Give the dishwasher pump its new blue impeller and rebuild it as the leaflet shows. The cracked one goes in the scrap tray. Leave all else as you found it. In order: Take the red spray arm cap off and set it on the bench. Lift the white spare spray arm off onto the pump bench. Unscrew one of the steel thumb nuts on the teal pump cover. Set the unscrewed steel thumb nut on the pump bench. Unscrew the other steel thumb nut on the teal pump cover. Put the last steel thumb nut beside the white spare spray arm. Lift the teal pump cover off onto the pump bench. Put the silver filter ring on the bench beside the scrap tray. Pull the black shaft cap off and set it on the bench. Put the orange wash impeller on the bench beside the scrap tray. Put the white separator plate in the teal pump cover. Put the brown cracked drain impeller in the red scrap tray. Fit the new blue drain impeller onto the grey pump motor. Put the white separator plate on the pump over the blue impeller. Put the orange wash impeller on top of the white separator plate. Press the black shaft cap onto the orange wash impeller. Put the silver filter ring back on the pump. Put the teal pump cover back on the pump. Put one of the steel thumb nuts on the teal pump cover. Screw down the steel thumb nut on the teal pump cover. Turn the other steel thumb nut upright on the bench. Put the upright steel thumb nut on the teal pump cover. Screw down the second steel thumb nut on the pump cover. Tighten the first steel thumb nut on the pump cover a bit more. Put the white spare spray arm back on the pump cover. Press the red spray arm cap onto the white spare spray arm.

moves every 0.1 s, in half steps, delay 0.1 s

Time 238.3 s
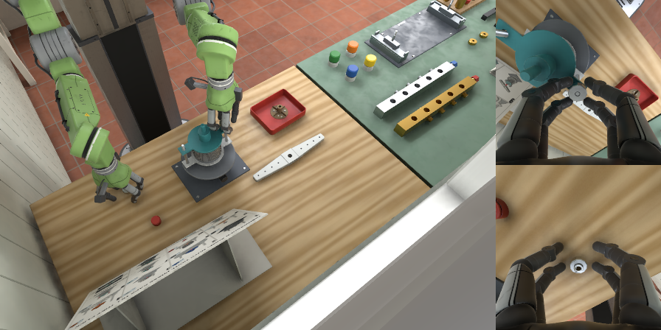C559 R409721360500600500400500508043t519471647i518529646m482530646r482471646e374651428 L482681391501600500507500600016t519516647i518484646m482484646r482516646e459641462

L499498502500378500500e501500498
L501498503500388500500
L501498503499428502500
L499498502499472502500
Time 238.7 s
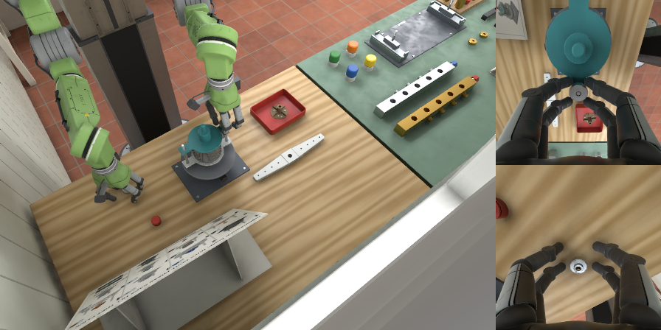C559 R409721360500600500400500508043t519471647i518529646m482530646r482471646e374651428 L483681391500600500437500578016t519516647i518484646m482484646r482516646e459642461

hold
hold
L499500504500504500500t500497500i500502500m500502500r500498500
L499500504500506500500t500495500i500505500m500504500r500495500
